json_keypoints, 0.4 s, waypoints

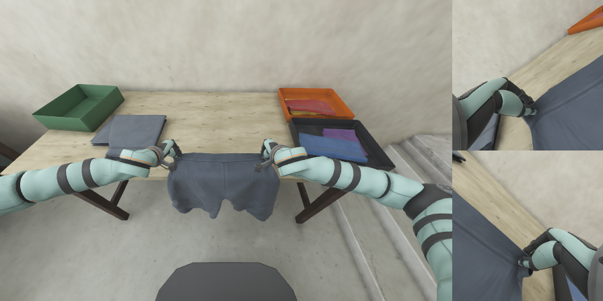R 529 -145 862, 26 7 -96, 97 -1 26, 0, tips 13 32 105, 17 42 105, 2 38 105. L 529 184 861, 26 -24 -94, -96 -3 -26, 0, tips 12 -33 106, 18 -43 106, 3 -43 106. Base. Head 0 40. Camera 168 0 1320, 64 0 -77, 0 -100 0
{"right": {"points": [497.9, -152.6, 977.7, 519.4, -144.7, 859.5, 538.7, -144.8, 864.6], "thumb": [12.5, 32.1, 105.1], "index": [17.2, 42.4, 105.4], "middle": [2.2, 38.3, 105.0]}, "left": {"points": [498.0, 211.9, 973.7, 519.9, 183.2, 858.7, 539.1, 183.9, 864.0], "thumb": [12.3, -33.4, 105.8], "index": [17.9, -43.2, 105.8], "middle": [2.9, -42.7, 106.4]}, "base": [0.0, 0.0, 0.000], "head": [0.000, 0.698]}

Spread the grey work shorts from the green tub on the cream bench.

{"right": {"points": [498.1, -153.1, 977.9, 519.6, -145.1, 859.7, 538.9, -145.2, 864.9], "thumb": [14.8, 54.5, 95.7], "index": [15.7, 27.5, 98.5], "middle": [3.9, 31.8, 101.4]}, "left": {"points": [498.3, 212.1, 973.8, 520.1, 183.5, 858.9, 539.4, 184.2, 864.1], "thumb": [15.4, -57.7, 95.2], "index": [16.0, -26.1, 97.8], "middle": [3.9, -34.2, 101.8]}, "base": [0.3, 0.0, 0.000]}
